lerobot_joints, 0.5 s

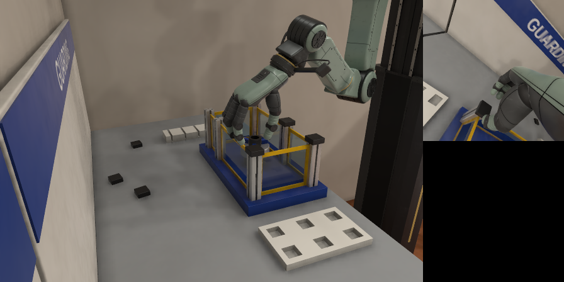R joints -30 -3 131 -18 -93 17, 478 169 212, 4 -6 -100, 100 8 3, 53, tips 19 20 148, 27 92 150, 5 92 150, -16 93 145. Torso joints 804. Base. Camera 742 873 532, -20 -89 -41, -97 23 -4
{"j1.pos": -29.7, "j2.pos": -3.0, "j3.pos": 130.7, "j4.pos": -18.1, "j5.pos": -92.6, "j6.pos": 17.1, "grip.pos": 46, "thumb_x.pos": 19.2, "thumb_y.pos": 19.7, "thumb_z.pos": 148.3, "index_x.pos": 27.2, "index_y.pos": 92.3, "index_z.pos": 150.0, "middle_x.pos": 5.2, "middle_y.pos": 91.9, "middle_z.pos": 149.8, "ring_x.pos": -16.1, "ring_y.pos": 92.8, "ring_z.pos": 145.3, "t1.pos": 803.8, "forward.pos": 0.0, "left.pos": 0.0, "turn_left.pos": 0.0}

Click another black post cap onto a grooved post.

{"j1.pos": -15.7, "j2.pos": 4.7, "j3.pos": 122.8, "j4.pos": -6.8, "j5.pos": -89.6, "j6.pos": 4.6, "grip.pos": 46, "thumb_x.pos": 19.2, "thumb_y.pos": 19.8, "thumb_z.pos": 148.3, "index_x.pos": 27.1, "index_y.pos": 92.4, "index_z.pos": 150.0, "middle_x.pos": 5.3, "middle_y.pos": 91.9, "middle_z.pos": 149.7, "ring_x.pos": -16.0, "ring_y.pos": 92.3, "ring_z.pos": 145.3, "t1.pos": 803.8, "forward.pos": 0.1, "left.pos": 0.0, "turn_left.pos": 0.0}
